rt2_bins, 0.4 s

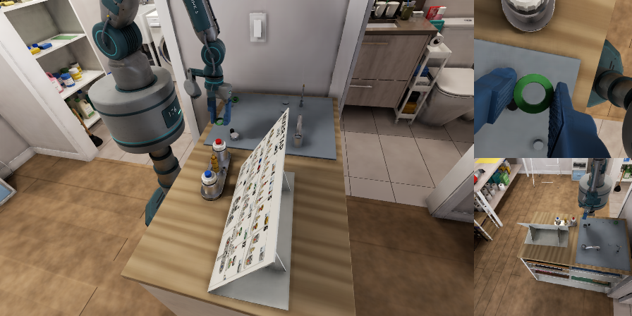R 389 -76 106, -10 -12 -99, -99 10 9, 39. Base. Camera 694 -761 615, -23 68 -70, 97 24 -8

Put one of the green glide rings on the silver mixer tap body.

0 135 99 137 120 130 139 158 128 128 128
